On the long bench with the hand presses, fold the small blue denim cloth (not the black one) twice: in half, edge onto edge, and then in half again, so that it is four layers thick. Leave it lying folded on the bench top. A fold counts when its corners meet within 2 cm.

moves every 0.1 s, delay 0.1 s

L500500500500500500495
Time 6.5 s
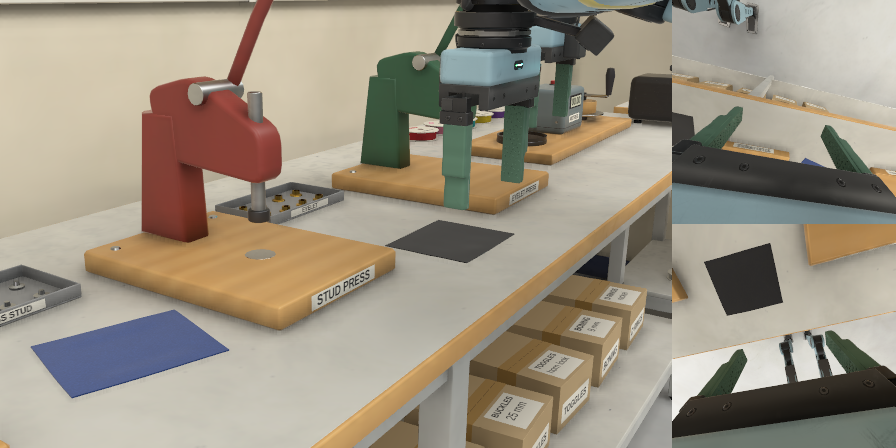C517 R572541519499600500558501581110e624495575 L533541423499600499442499419110e576491359

L491503501500507501500
L476508502499517502494
L464513503498525503500
L458515503497529504494e477510513
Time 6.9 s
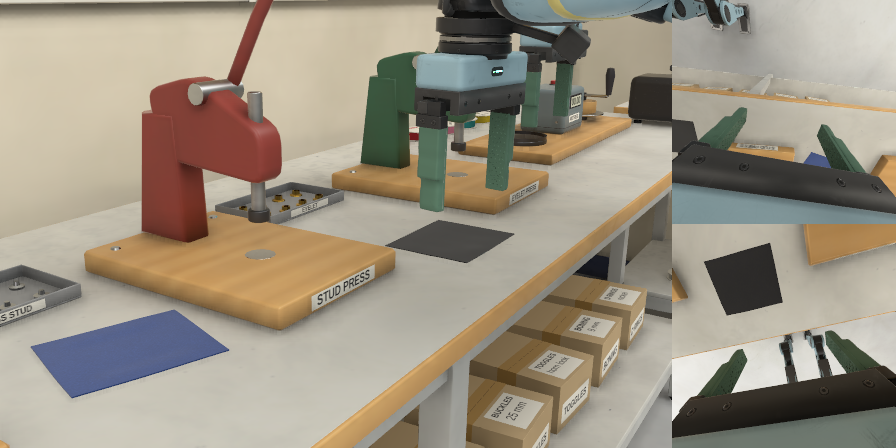C517 R572541519499600500558501581110e624495575 L524544424497600498426496433099e569496361

L455516503496531505500e481492518
L453516504496533505492e482484522
L450516504495535505500e481485525
L447517504494536505493
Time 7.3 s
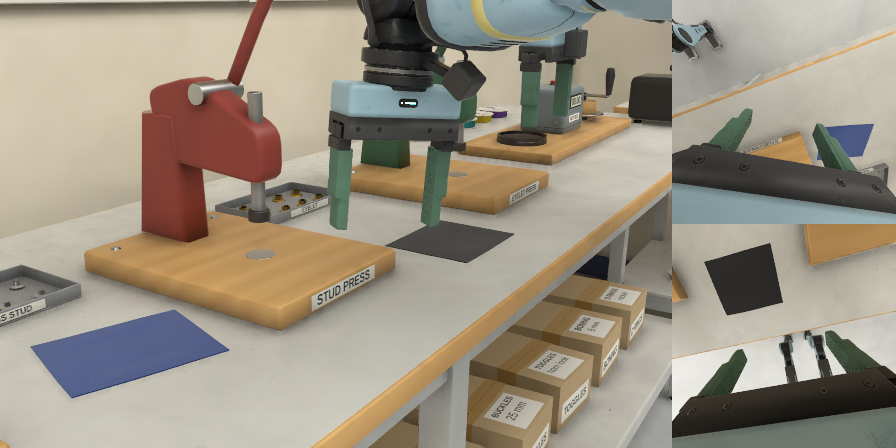C517 R572541519499600500558501581110e624496575 L504550426490599495403489477085e561491370

L447517504493537505500
L447517504493537504493
L447516504492537504500
L447516504491536504494
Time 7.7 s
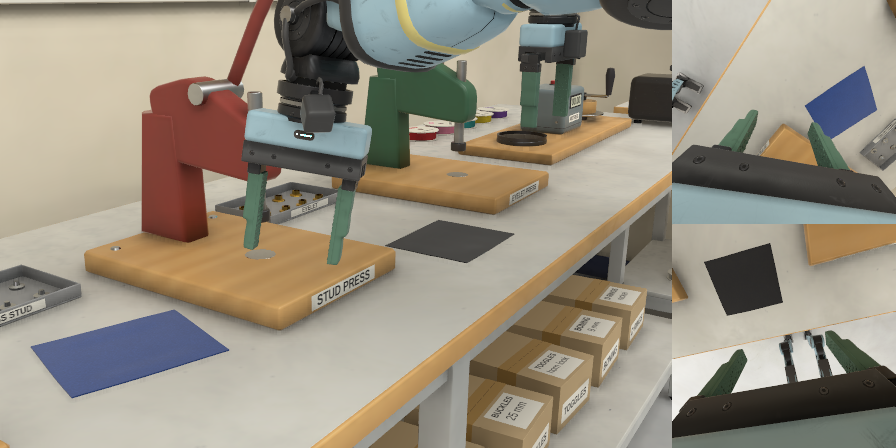C517 R572541519499600500558501581110e624496575 L482558428482598492406485531071e551489384

L448516504490535504500
L450515504490534503494
L453513504490532503500
L455513504490530502496
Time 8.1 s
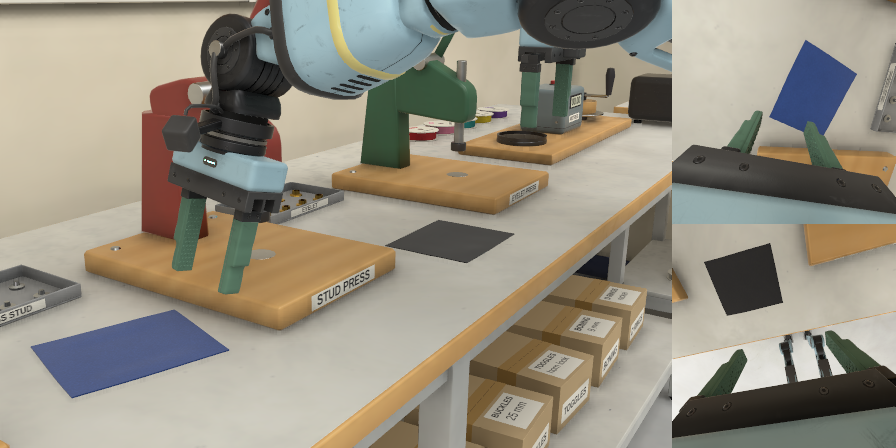C517 R572541519499600500558501581110e624496575 L461565430474596489434491574059e541494400

L459512503491527502500
L464510503492524502500
L474506503494517502500
L488502503
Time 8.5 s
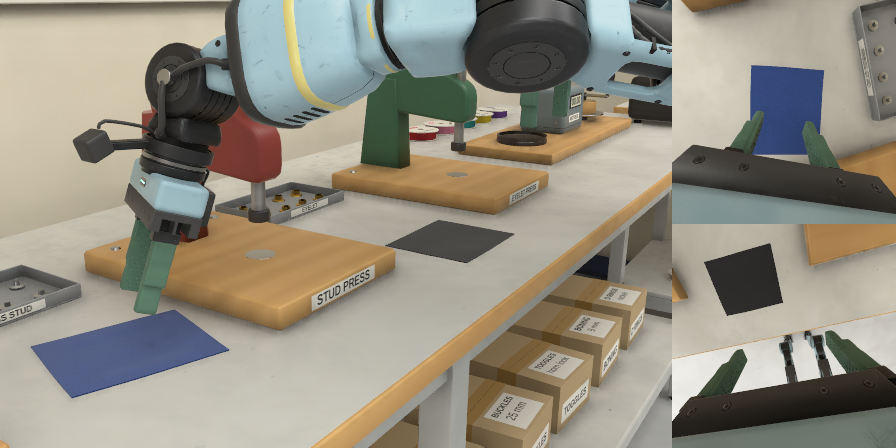C517 R572541519499600500558501581110e624496575 L447570431469594488462500593055e536504413

L497499502499502501500
hold
hold
L500508503
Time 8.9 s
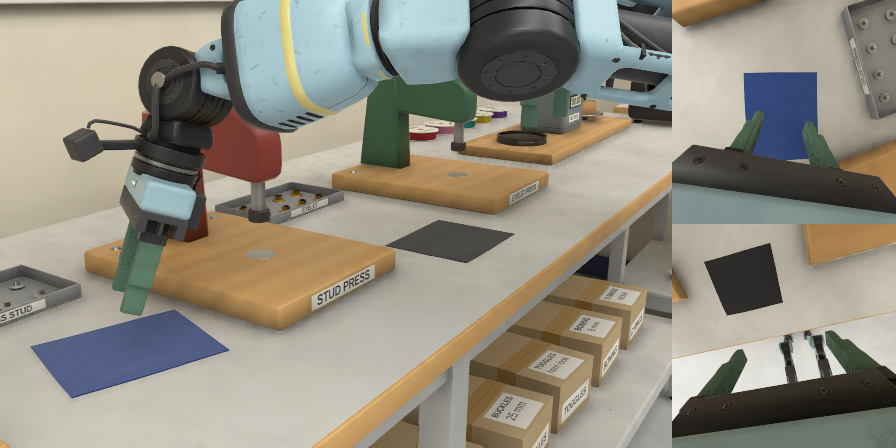C517 R572541519499600500558501581110e624496575 L446570432468594487464500593055e535504414

L502520508500502500500
L503527510
L502526507500502500500
L501521504
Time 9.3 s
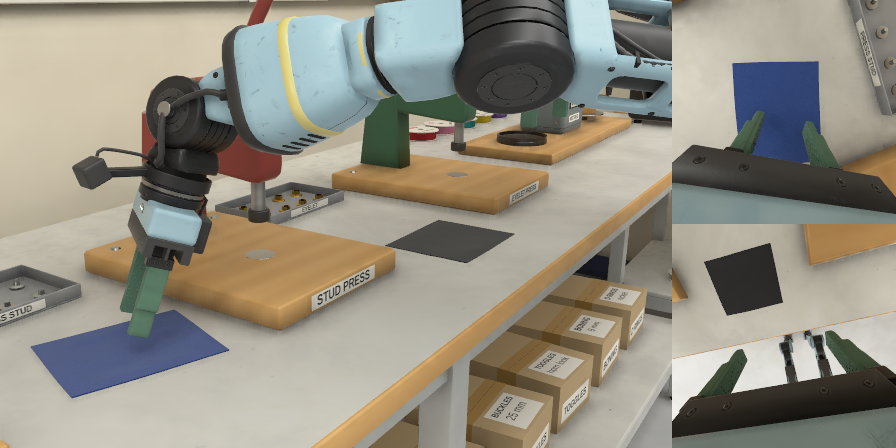C517 R572541519499600500558501581110e624496575 L447579435468594488466501594055e534508415

L501516501
L500509501
L501509500
L501509500500500499500
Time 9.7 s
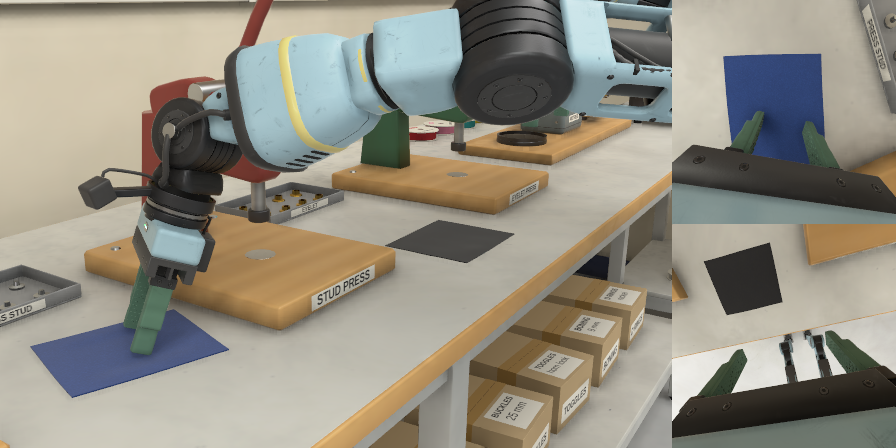C517 R572541519499600500558501581110e624496575 L447582435467594488466500594055e534509415

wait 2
L501508500
L501507500
L508506495501498497500
L518506487502496495500
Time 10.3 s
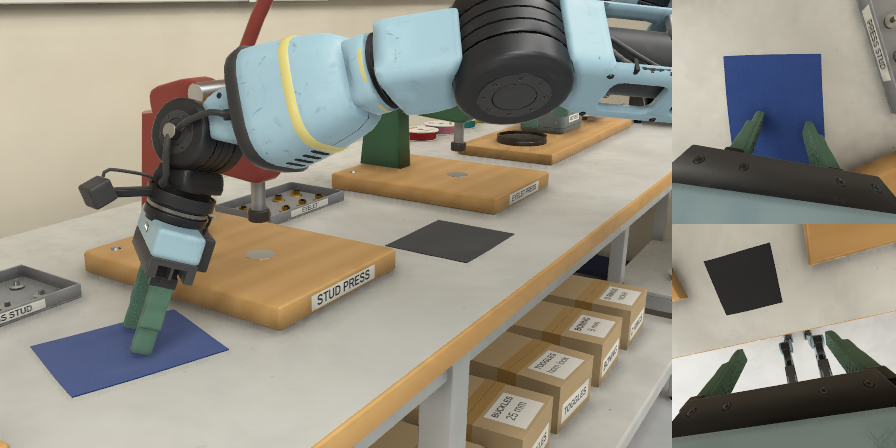C517 R572541519499600500558501581110e624496575 L447582435467594489466500594055e534509415

L528507478502494493500
L533507473503493492500
L535507473504492492500
L535508473503492491500e514493466
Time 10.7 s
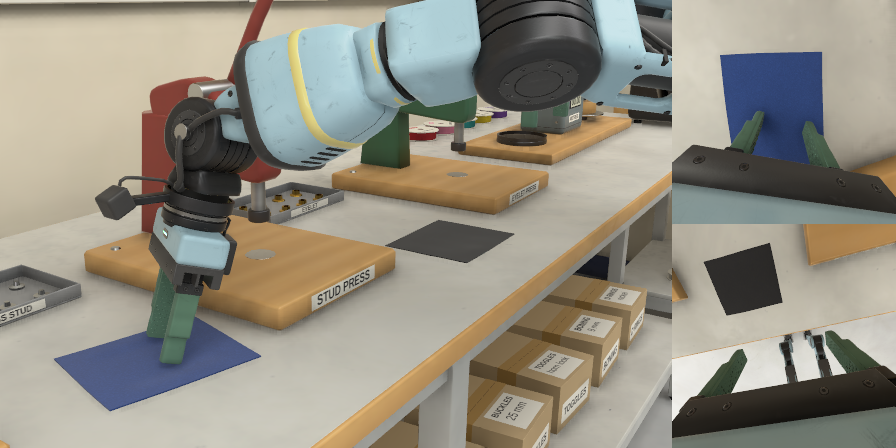C517 R572541519499600500558501581110e624496575 L458582427476596490458499591055e539504400

L535508475503493491500e514494469
L535508476504493492500e515498467
L536508479504493493500e516504465
L538508481504493493500e518506465
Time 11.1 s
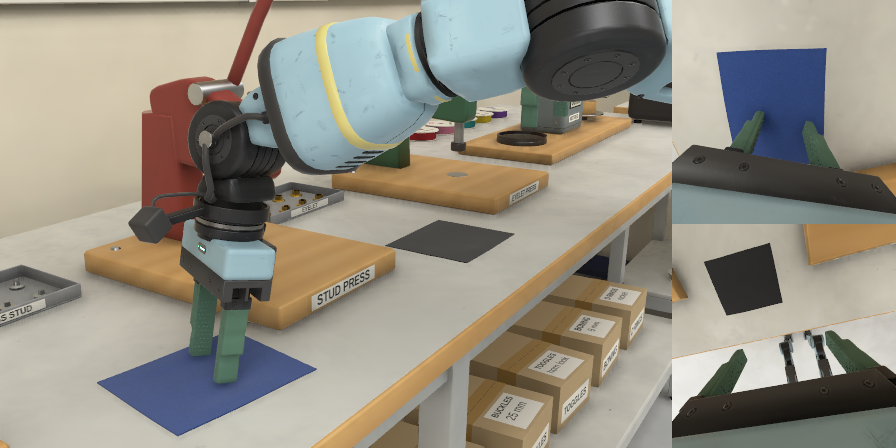C517 R572541519499600500558501581110e624496575 L471582417486599493449499586055e545502386

L538508484504493493500e519510466
L537508487504493493500
L535508489504494493500
L531508490504495494500
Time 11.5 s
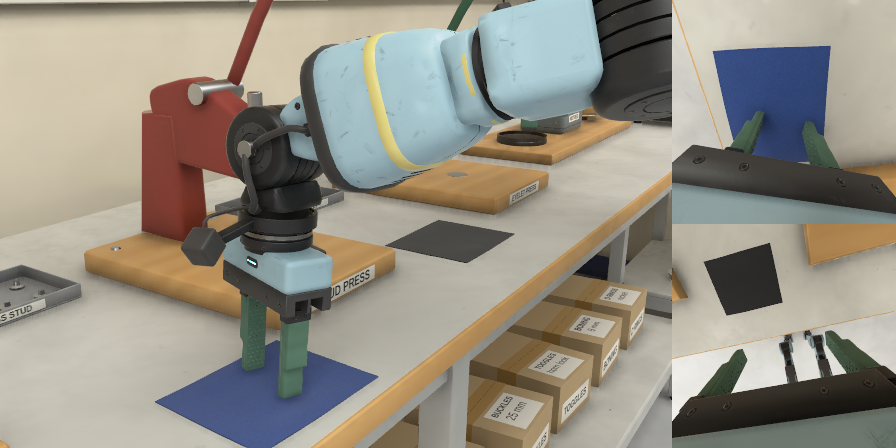C517 R572541519499600500558501581110e624496575 L486582411495600497441499581055e553506373

L523508493502496496500
L512508496501498497500
hold
hold
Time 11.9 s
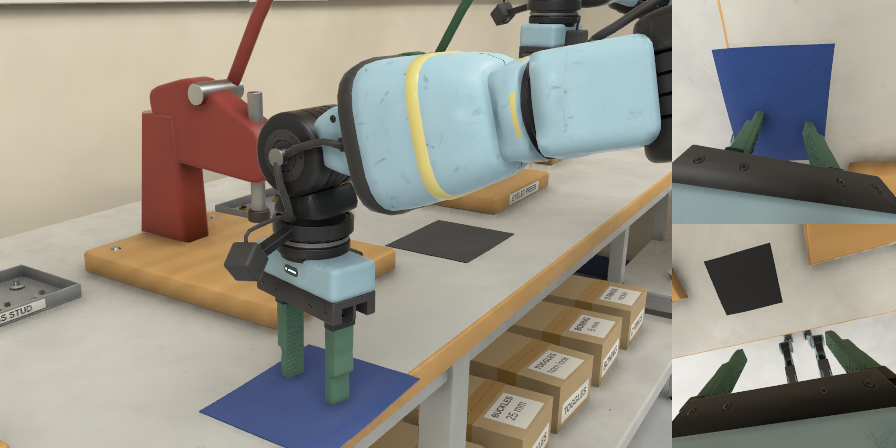C517 R572541519499600500558501581110e624496575 L493582409499600500438499578055e557511368

L503506497
L505495497502499501500
L507483496504498504497
L508481495506496508500
